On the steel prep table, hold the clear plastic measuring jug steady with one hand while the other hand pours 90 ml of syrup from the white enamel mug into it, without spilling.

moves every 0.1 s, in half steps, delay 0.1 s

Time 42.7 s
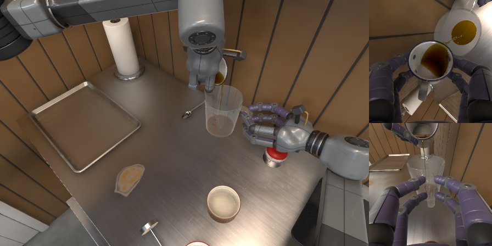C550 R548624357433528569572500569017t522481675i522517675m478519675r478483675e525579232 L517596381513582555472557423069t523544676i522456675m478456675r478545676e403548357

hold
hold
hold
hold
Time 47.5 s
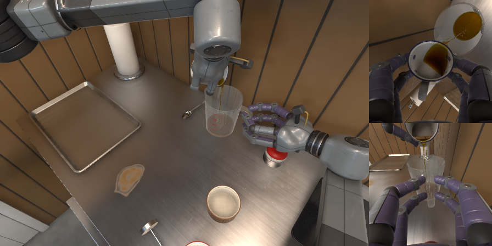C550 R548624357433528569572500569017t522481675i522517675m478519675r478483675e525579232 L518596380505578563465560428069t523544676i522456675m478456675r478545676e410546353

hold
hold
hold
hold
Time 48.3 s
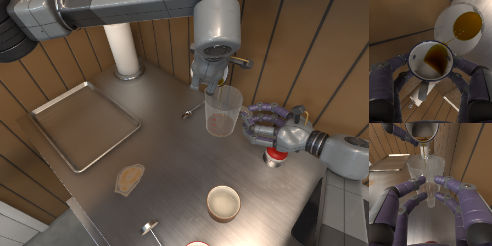C550 R548624357433528569572500569017t522481675i522517675m478519675r478483675e525579232 L518596380505578563465560428069t523544676i522456675m478456675r478545676e410546353

hold
hold
hold
hold
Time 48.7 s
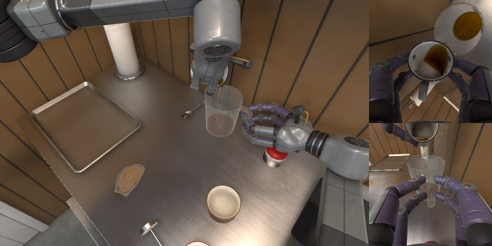C550 R548624357433528569572500569017t522481675i522517675m478519675r478483675e525579232 L518596380505578563465560428069t523544676i522456675m478456675r478545676e410546352

hold
hold
hold
hold
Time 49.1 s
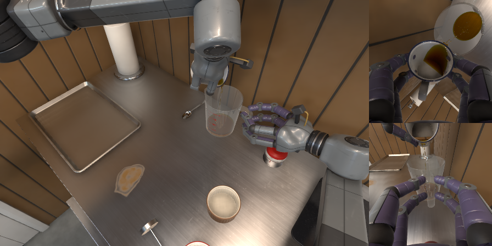C550 R548624357433528569572500569017t522481675i522517675m478519675r478483675e525579232 L518596380505578563465560428069t523544676i522456675m478456675r478545676e410546352

hold
hold
hold
hold
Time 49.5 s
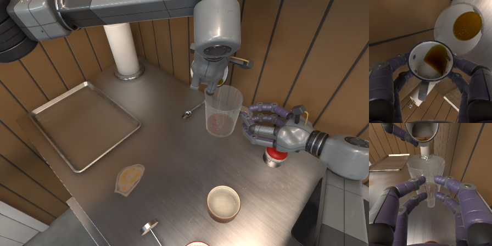C550 R548624357433528569572500569017t522481675i522517675m478519675r478483675e525579232 L518596380505578563465560428069t523544676i522456675m478456675r478545676e410546352

hold
L496496498499500497500
L496496500496500494500
L496498503493500492500
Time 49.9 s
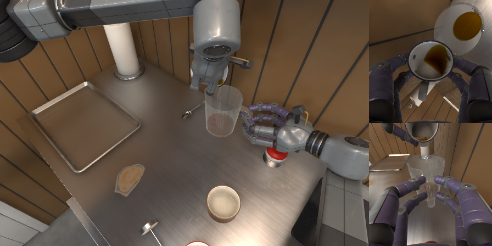C550 R548624357433528569572500569017t522481675i522517675m478519675r478483675e525579232 L518596380506578562466560427069t523544676i522456675m478456675r478545676e408546354

L496498503491500491500
L496498503491500491500
L496498503490500488500
L496498503490500488500
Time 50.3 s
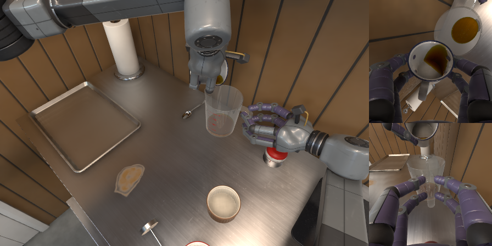C550 R548624357433528569572500569017t522481675i522517675m478519675r478483675e525579232 L517596380511582557470557423069t523544676i522456675m478456675r478545676e404548357

L495498502488500488500
L493498501489500486500
L492498503489500486500
L495498502487500485500
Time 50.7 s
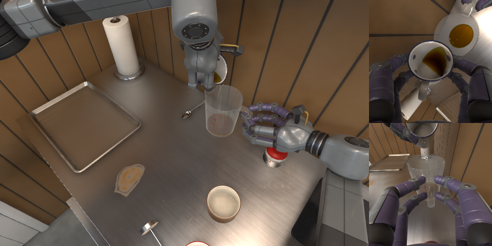C550 R548624357433528569572500569017t522481675i522517675m478519675r478483675e525579232 L517596381520584550476553419069t523544676i522456675m478456675r478545676e398550360

L494498504485500484500
L494498504485500484500
L494500504485500481500
L494498504484500479500
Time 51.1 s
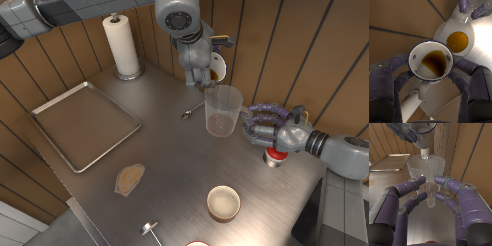C550 R548624357433528569572500569017t522481675i522517675m478519675r478483675e525579232 L516596381532586539484546413069t523544676i522456675m478456675r478545676e390554364

L493498501481502480500
L495498502483502481500
L492500503483500481500
L489500499483500481500
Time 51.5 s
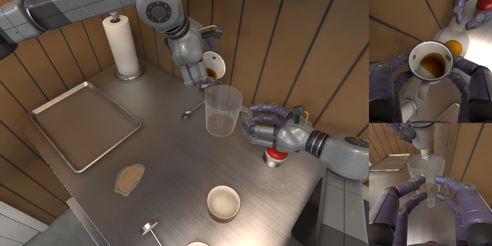C550 R548624357433528569572500569017t522481675i522517675m478519675r478483675e525579232 L515596381546585527489535407069t523544676i522456675m478456675r478545676e381559367

L486500493482502482500
L477500487484504483500
L471498482484506483500
R498498499500500500500 L466498474481506484500
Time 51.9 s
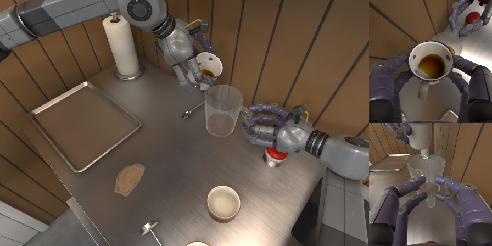C550 R548624357433528569572500570017t522481675i522517675m478519675r478483675e525579232 L512597379556581517491526404069t523544676i522456675m478456675r478545676e370565369

L464500469483506485500
L465502467485508486500
L465502467486508487500
L463504466488508488500
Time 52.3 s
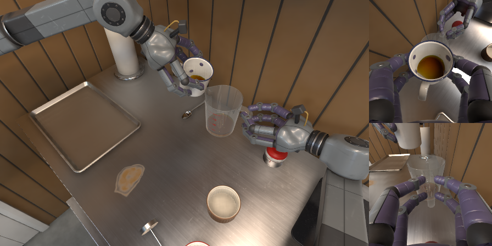C550 R548624357433528569572500570017t522481675i522517675m478519675r478483675e525579232 L504597371566575503488514402069t523544676i522456675m478456675r478545676e356570370

L463514462487508489500
L464522460489508490500
L464530456491508491500
L463536453491508491500
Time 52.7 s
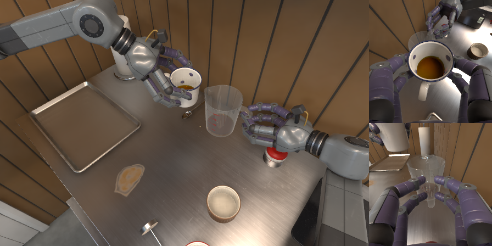C550 R548624357433528569572500570017t522481675i522517675m478519675r478483675e525579232 L497600363571570494484508402069t523544676i522456675m478456675r478545676e344575368

L463538458491506491500
L465540463492506494500
L472542466495506496500
L479542470497504496500
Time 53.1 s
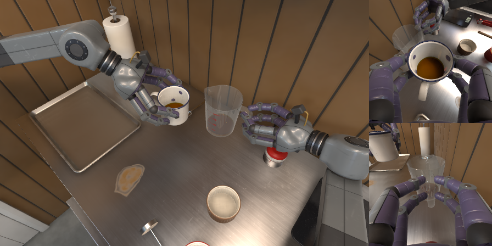C550 R548624357433528569572500570017t522481675i522517675m478519675r478483675e525579232 L488610353575565487480503402069t523544676i522456675m478456675r478545676e333578365

L484548474496504498500
L482554478496504498500
L483558481
R500498500 L483556481499502497500
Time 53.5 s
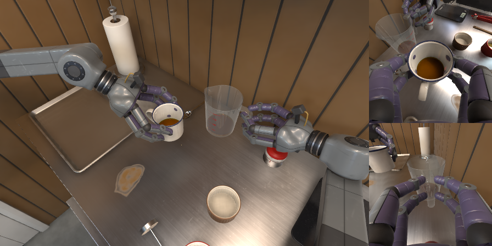C550 R548624357433528569572500570017t522481675i522517675m478519675r478483675e525579231 L485622348576563484478502403069t523544676i522456675m478456675r478545676e329581363

L487550485499502497500e488506492
L493542492
L495536496
L497530496
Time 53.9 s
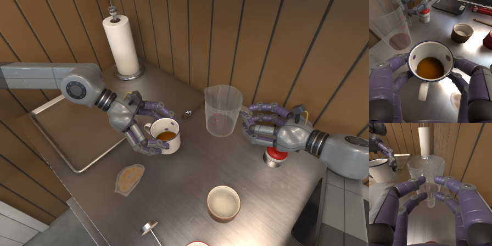C550 R548624357433528569572500570017t522481675i522517675m478519675r478483675e525579232 L483631346576562483477501403069t523544676i522456675m478456675r478545676e327583361

L499528497
L500528500
L500524500
L498520499
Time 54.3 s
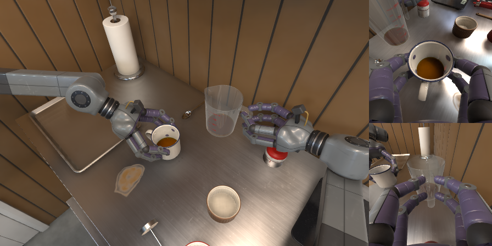C550 R548624357433528569572500570017t522481675i522517675m478519675r478483675e525579232 L483638346576562483477501403069t523544676i522456675m478456675r478545676e327585361

L498514499
L498506499
L498502499
hold
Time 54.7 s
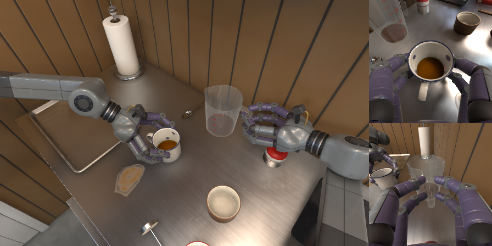C550 R548624357433528569572500570017t522481675i522517675m478519675r478483675e525579232 L483641345576562483477501403069t523544676i522456675m478456675r478545676e327585361

hold
hold
hold
hold
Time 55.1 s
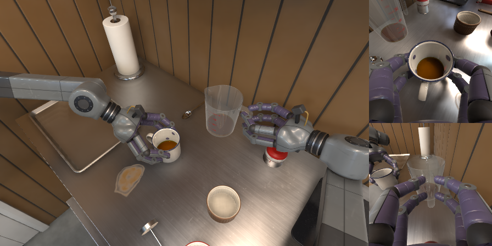C550 R548624357433528569572500570017t522481675i522517675m478519675r478483675e525579232 L483641345576563483477501403069t523544676i522456675m478456675r478545676e327585361

hold
L501500498
hold
L501500498
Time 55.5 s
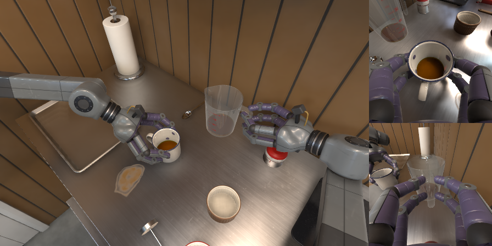C550 R548624357433528569572500570017t522481675i522517675m478519675r478483675e525579232 L483641345576562483477501403069t523544676i522456675m478456675r478545676e327586361

hold
L498498499
L500498500
hold
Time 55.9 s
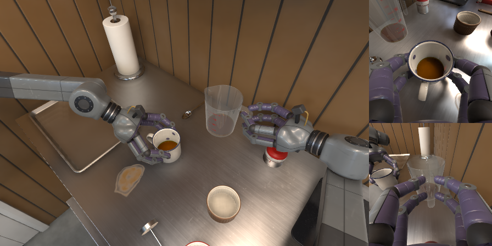C550 R548624357433528569572500570017t522481675i522517675m478519675r478483675e525579232 L483641345576563483477501403069t523544676i522456675m478456675r478545676e328586361

hold
hold
hold
hold
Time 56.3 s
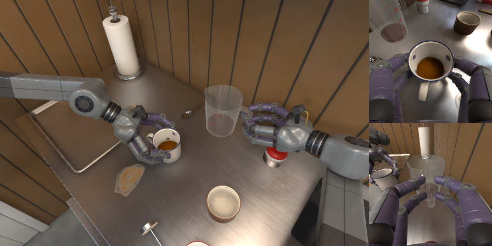C550 R548624357433528569572500570017t522481675i522517675m478519675r478483675e525579232 L483641345576563483477501403069t523544676i522456675m478456675r478545676e328586361

hold
Rt500507498i500489496m500490496r500511496 L499500497t500483497i500526495m500526495r500474495
Rt500502499i500497499m500497499r500503499 L501500498t500496500i500506500m500506500r500494500
Rt500499500i500501500m500501500r500499500 L500500500t500501500i500499500m500499500r500501500
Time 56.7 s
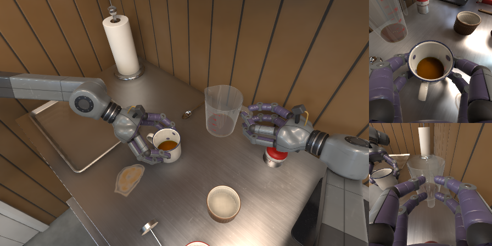C550 R548624357433528569572500570017t522481675i522518675m478519675r478483675e525579232 L483641345576562483477501403069t523544676i522456676m478456676r478545676e328586361

Rt500498500i500502500m500502500r500498500 Lt500502500i500498500m500498500r500502500
Rt500497500i500503500m500503500r500497500 Lt500503500i500497500m500497500r500503500
Rt500497500m500503500r500497500 Lt500505500i500496500m500495500r500504500
Ri500503500r500497500 Lt500506500i500494500m500494500r500506500
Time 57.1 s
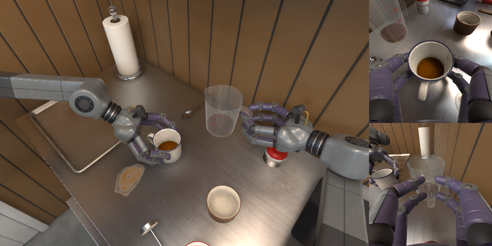C550 R548624357433528569572500570023t522478676i522521675m478522675r478480675e525579232 L483641345576563483477501403076t523548676i522452676m478453676r478548676e328586361

Rt500498500i500503500r500496500 Li500496500r500504500
Ri500503500m500501501
hold
Rt500494501i500507501m500506501r500493501 Lt499505500i500494500m500494500r500506500
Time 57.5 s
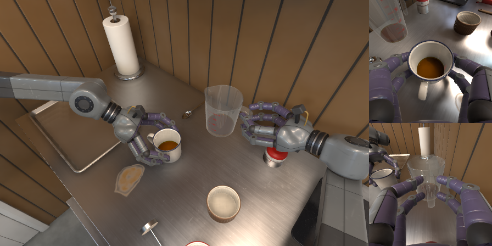C550 R548624357433528569572500570029t522476676i522524675m478524675r478476675e525579232 L483641345576562483477501403085t523553676i522448676m478448676r478552676e328586361

Rt500492500i500508500m500507500r500492500 Lt499510500i500490500m500490500r500510500
Ri500507500m500507500r500493500 Li500491500
hold
hold
